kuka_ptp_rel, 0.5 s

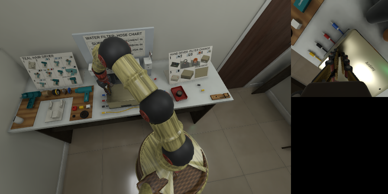R joints -10 39 19 82 1 39 -12, 674 117 127, 0 1 -100, 37 -93 -1, 6. Torso joints 418. Head -32 59. Camera 39 160 993, 43 -27 -86, -52 -85 1

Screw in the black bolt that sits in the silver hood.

PTP_REL {A1 -0.20, A2 -0.67, A3 0.80, A4 0.11, A5 -0.64, A6 -0.39, A7 60.35}
GRIP(0.0)
